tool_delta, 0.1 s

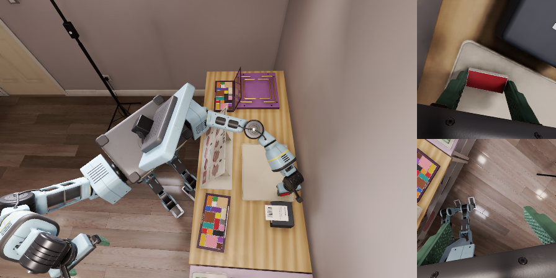R -438 781 42, 0 100 0, -73 0 -69, 110. L 334 1283 387, 0 100 0, -99 0 -16, 59. Base. Camera 1310, -6 86 51, 100 7 0

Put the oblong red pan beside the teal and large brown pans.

R500500500 L482503479500500500495 B500500500
